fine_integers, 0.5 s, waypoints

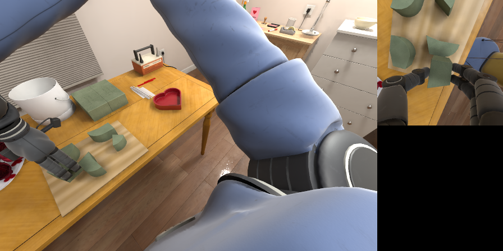R 541 149 892, 0 0 -100, -91 -41 0, 45, tips 0 -34 176, 15 34 178, -15 34 178. Camera 118 -48 1343, 53 -40 -75, -60 -80 0
54123,14915,89192,26367,-17022,52,4504,0,-3380,17643,1517,3370,17768,-1517,3378,17784

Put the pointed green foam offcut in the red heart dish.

58049,1905,90192,20211,-23990,132,3078,0,-2521,17422,1517,2602,17597,-1517,2610,17600
